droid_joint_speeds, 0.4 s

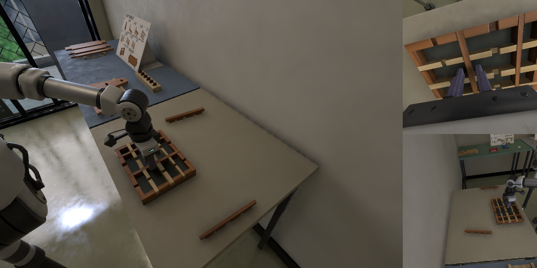R joints -98 102 98 140 89 76 141, 512 149 46, 0 0 -100, 5 100 0, 25. Torso joints 608. Base. Camera 391 -282 542, 46 59 -67, 78 -62 -1

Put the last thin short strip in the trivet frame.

[-0.01, 0.03, -0.07, 0.00, -0.07, 0.02, 0.02, 0.77, 0.000, 0.000, 0.000, 0.000]
